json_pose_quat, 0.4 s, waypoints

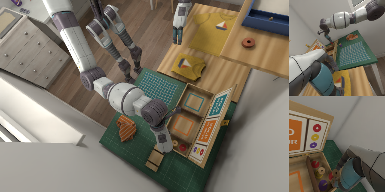R 858 -437 913, -1 1 -100, 73 -69 -1, 11, tips 22 37 153, 23 81 154, 9 55 79. L 564 81 1003, 4 -7 -100, -50 86 -9, 56, tips 21 -20 153, 30 -96 155, 6 -96 154. Base. Camera 878 -437 1666, -34 16 -93, 76 62 -17
{"right": {"position": [0.858, -0.437, 0.913], "rotation": [0.006, -0.918, -0.396, 0.004], "gripper": 0.011, "thumb": [0.022, 0.037, 0.153], "index": [0.023, 0.081, 0.154], "middle": [0.009, 0.055, 0.079]}, "left": {"position": [0.564, 0.081, 1.003], "rotation": [0.011, -0.259, 0.965, -0.041], "gripper": 0.056, "thumb": [0.021, -0.020, 0.153], "index": [0.030, -0.096, 0.155], "middle": [0.006, -0.096, 0.154]}, "base": [0.000, 0.000, 0.000]}

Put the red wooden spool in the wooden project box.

{"right": {"position": [0.941, -0.403, 0.907], "rotation": [0.003, -0.890, -0.455, -0.004], "gripper": 0.000, "thumb": [0.023, 0.048, 0.151], "index": [0.025, 0.071, 0.152]}, "left": {"position": [0.564, 0.082, 1.003], "rotation": [0.011, -0.259, 0.965, -0.042], "index": [0.030, -0.095, 0.155], "middle": [0.006, -0.096, 0.155]}}
